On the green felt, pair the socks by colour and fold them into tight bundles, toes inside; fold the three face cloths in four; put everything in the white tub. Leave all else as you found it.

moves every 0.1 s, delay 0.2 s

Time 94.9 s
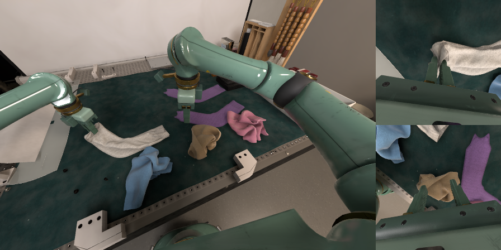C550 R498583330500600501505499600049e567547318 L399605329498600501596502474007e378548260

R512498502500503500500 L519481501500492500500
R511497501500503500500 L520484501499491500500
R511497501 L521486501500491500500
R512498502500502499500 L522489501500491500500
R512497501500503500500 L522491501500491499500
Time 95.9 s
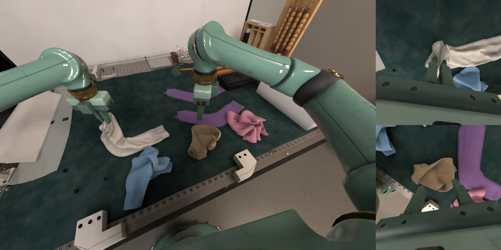C550 R510580332500600501515499599059e578544316 L421592331498600500600502505007e384538268

R513497502500503500500e510501497 L523500501500491500500
R514497502500504500500e510499497 L523502501500490500500
R513497502500504500500 L523505500500490500500
R511497502 L522506500500491499500
R507498501500501500500 L522507501500491499500
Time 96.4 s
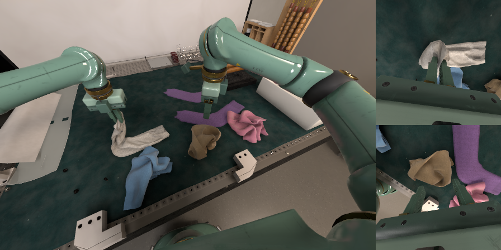C550 R517579333500600501521499598059e584544314 L433593331498600499598502522007e390537273

R504499500500501499500 L521508501500491500500
L520510501501491500500
L520512500501491500500
L519515500500492500500
L518517500500492500500
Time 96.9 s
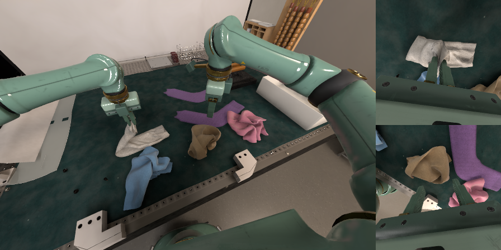C550 R519579334501600501522499597059e585543314 L444598332498600499593502537007e396538278

L516517499500493500500
L514517499501494500500
L513519499501495500500
L512520500500495499500
L510521500500495499500
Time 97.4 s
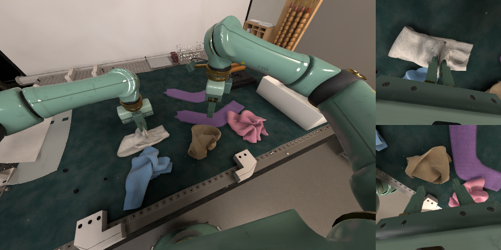C550 R519579334501600501522499597059e585543314 L452608332498600499588502548007e401543281

L508521500500496500500
L507520499501497500500
L505513499
hold
L500500499500500500500
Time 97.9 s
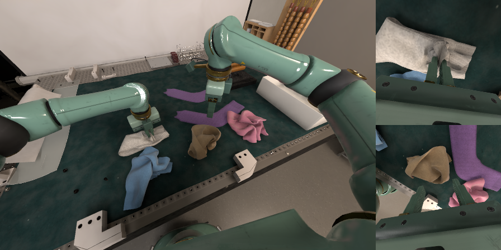C550 R519579334501600501522499597059e585543314 L456618332499600499585502553007e405548282

hold
hold
L500500500
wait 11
L501500500500500500514
L503499501
L503499502
